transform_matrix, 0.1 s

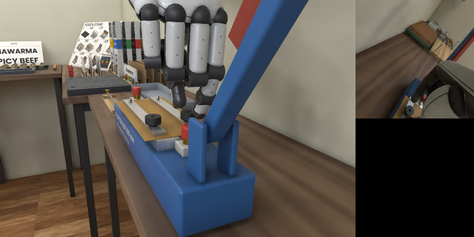R 572 -166 112, 0 0 -100, 9 -100 0, 18, tips 21 38 177, 22 94 178, 9 62 105, -14 57 94, -30 56 85. Base. Camera 411 -507 205, 37 88 -31, 92 -39 0
matrix: 0.996 0.091 -0.003 0.572 0.091 -0.996 -0.003 -0.166 -0.003 0.003 -1.000 0.112; gripper: 0.018; thumb: 0.021 0.038 0.177; index: 0.022 0.094 0.178; middle: 0.009 0.062 0.105; ring: -0.014 0.057 0.094; little: -0.030 0.056 0.085
base: 0.000 0.000 0.000

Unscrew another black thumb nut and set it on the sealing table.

matrix: 0.996 0.091 -0.002 0.572 0.091 -0.996 -0.003 -0.165 -0.002 0.003 -1.000 0.106; middle: 0.009 0.062 0.106; ring: -0.014 0.057 0.093
